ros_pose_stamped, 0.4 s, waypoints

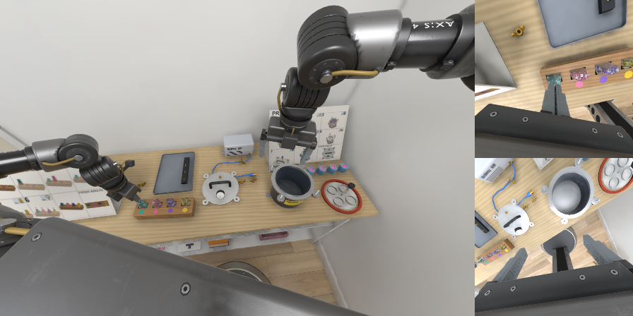R 456 -34 1134, 0 0 -100, 0 -100 0, 110. L 302 493 891, 5 1 -100, -14 -99 -2, 1. Base. Camera 125 19 1493, 62 16 -77, 25 -97 0
right_pose: {position: {x: 0.4558, y: -0.0336, z: 1.1343}, orientation: {x: 1.000, y: 0.000, z: 0.000, w: 0.000}}
right_gripper: {position: 0.1100}
left_pose: {position: {x: 0.3023, y: 0.4931, z: 0.8914}, orientation: {x: -0.997, y: 0.072, z: -0.022, w: 0.009}}
left_gripper: {position: 0.0011}
base: {forward: 0.0000, left: 0.0000, turn_left: 0.000}

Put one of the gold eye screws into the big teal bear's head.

right_pose: {position: {x: 0.4558, y: -0.0337, z: 1.1343}, orientation: {x: 1.000, y: 0.000, z: 0.001, w: 0.000}}
left_pose: {position: {x: 0.3019, y: 0.4936, z: 0.8816}, orientation: {x: -0.997, y: 0.072, z: -0.022, w: 0.009}}
left_gripper: {position: 0.0002}
base: {forward: -0.0001, left: 0.0001, turn_left: 0.000}
